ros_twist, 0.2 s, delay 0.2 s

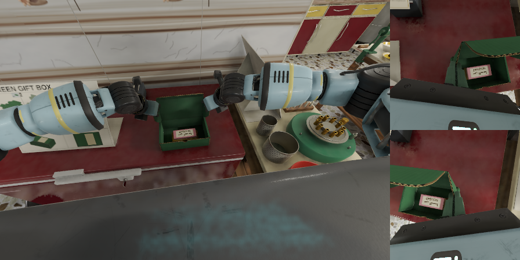R 553 -137 165, 53 21 -83, 37 -93 0, 2. L 550 101 168, 53 -18 -83, -33 -94 0, 2. Base. Head -8 52. Camera 93 -11 609, 61 -9 -79, -14 -99 0

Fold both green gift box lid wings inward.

right_twist: {linear: {x: -0.004, y: 0.030, z: 0.001}, angular: {x: -0.02, y: -0.01, z: -0.63}}
right_gripper: {position: 0.000}
left_twist: {linear: {x: 0.000, y: -0.029, z: 0.001}, angular: {x: 0.01, y: 0.01, z: 0.59}}
left_gripper: {position: 0.000}
cmd_vel: {linear: {x: 0.000, y: 0.000}, angular: {z: 0.00}}
head: {pan: 0.00, tilt: 0.00}
